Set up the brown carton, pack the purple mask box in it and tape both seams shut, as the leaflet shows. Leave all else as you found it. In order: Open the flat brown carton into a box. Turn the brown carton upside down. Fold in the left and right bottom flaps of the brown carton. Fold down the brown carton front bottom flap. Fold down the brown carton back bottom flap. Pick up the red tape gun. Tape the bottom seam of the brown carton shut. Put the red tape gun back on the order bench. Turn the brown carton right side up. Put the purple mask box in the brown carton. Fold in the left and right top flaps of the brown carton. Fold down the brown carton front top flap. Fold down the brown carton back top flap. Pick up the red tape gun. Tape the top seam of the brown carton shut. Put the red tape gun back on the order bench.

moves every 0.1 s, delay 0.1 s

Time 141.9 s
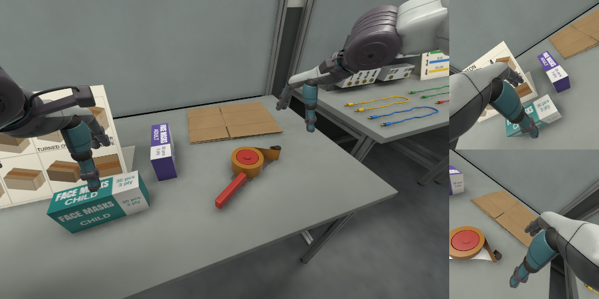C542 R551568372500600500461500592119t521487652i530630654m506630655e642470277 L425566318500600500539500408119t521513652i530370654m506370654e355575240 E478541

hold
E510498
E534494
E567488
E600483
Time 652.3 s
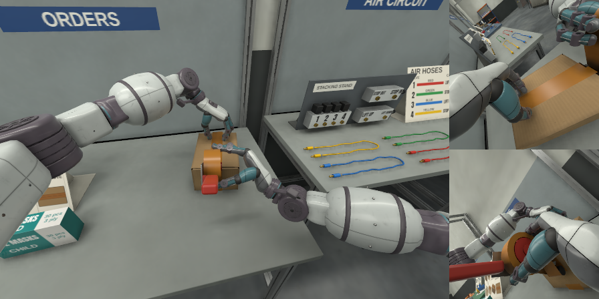C539 R491590348400500497497461592106t523489653i529620656m505613656e642580275 L487603407500600500400500501042t521473653i530411655m506411654e400552320 E500538

R500506503t494532504 Lt500500501
R501506504 Lt500499500
R501505504
R500504503
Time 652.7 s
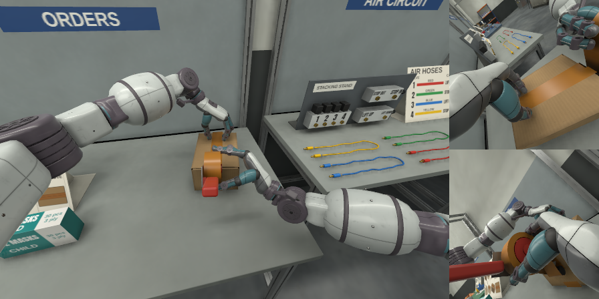C539 R491592349400500497497461592107t523489653i529619656m505612656e641581275 L487603407500600500400500501042t521473654i530411655m506411654e400552320 E500538

R500503503 Li501494500
Rt493532504i501490501m502492499
hold
hold
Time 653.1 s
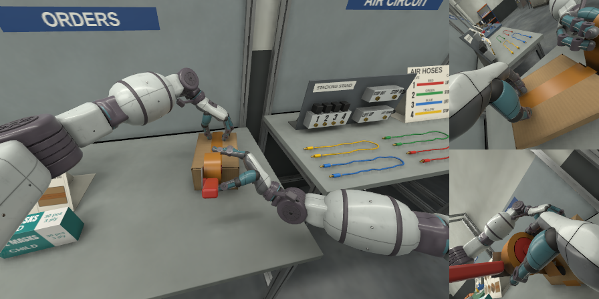C539 R491593348400500497497461592107t522489653i529619656m506612656e641581275 L487603407500600500400500501041t521473653i530411655m506411654e400552320 E500538

hold
R500500505501500500500
R500499506499500500500
R500499508497500500500 Li501495501
R500498508496501500500
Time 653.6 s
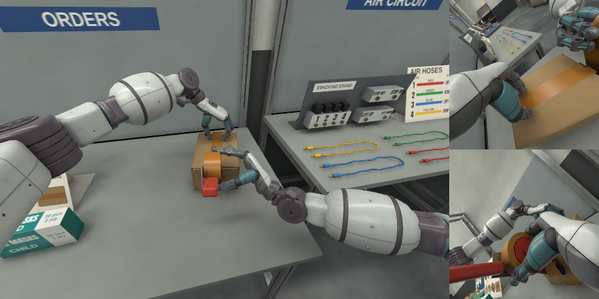C539 R490593349400500497497462593107t522489652i529619657m506612655e641581275 L487603407499600500400499501042t521473653i530411654m506411654e400552320 E500538

R500498507495501500500
R501498506495500500500
R501498506495500500500 Li500496501
R501498507495500500500t498533504 Lt500501500i500496502
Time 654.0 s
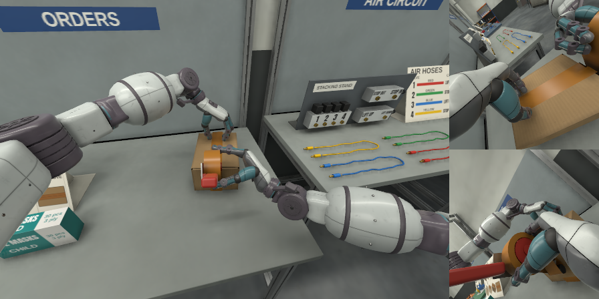C539 R490592351400500497497472596107t518489652i530619657m506613655e641580275 L487603407499600500400499501042t521473653i530411654m506411654e400552320 E500538

R500499506495500500500
R500499505496501499500t502532505
R500499505496501499500
R501499504497500500500t504532505m500490500
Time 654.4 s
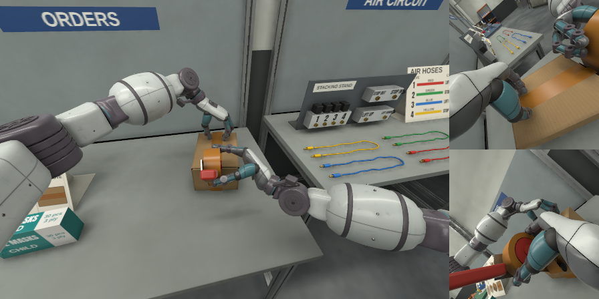C539 R490591352400500496497480598106t516490652i530619657m506614655e642580275 L487603407500600500400500501042t521473653i530412655m506411654e400552320 E500538

R500500503 Lt500499500
Rt506533505
hold
Rt507533505i498491501 Li500494500
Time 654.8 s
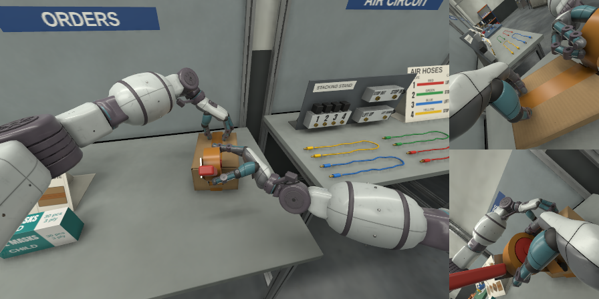C539 R490591353400500497497483599107t516489652i530619657m506614655e642579275 L487603407500600500400500501041t521473653i530412655m506411654e400552319 E500538

hold
R501500503498500500500
R501500505497500501500
R500500507495500501500
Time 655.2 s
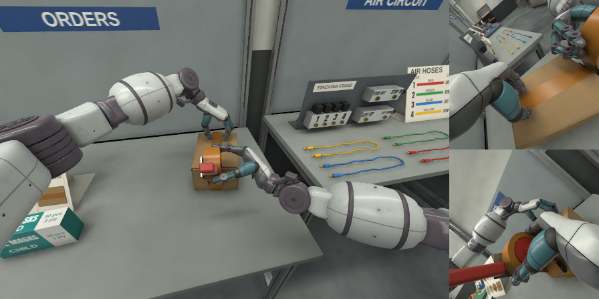C539 R490591353400500497497484599107t519490653i529620656m505614655e642579275 L487603407499600500400499501041t521472653i530411654m506411654e400552320 E500538

R500500508494500500500
R500499508494500500500t506532505 Lt500501500
R500500508494500500500
R500500508494501500500 Lm500501500
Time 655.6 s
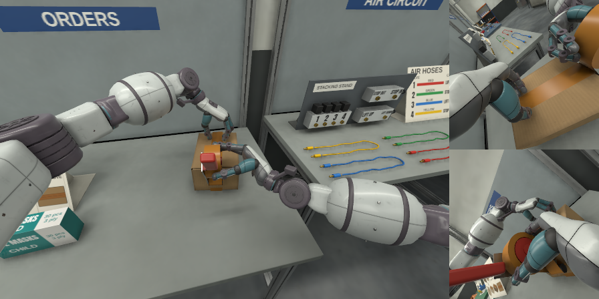C539 R490590356400500497497491600107t519490653i529620656m505614655e642578276 L487603407499600500400499501041t521472653i530411654m506411654e400552320 E500538

R500499507495501499500 Li500496502
R500500506496500499500 Li500496501
R500501506496500500500 Lt500496500i500501500m500501500
Rt501532504i499489501 Lt500500501i500499500m500499500
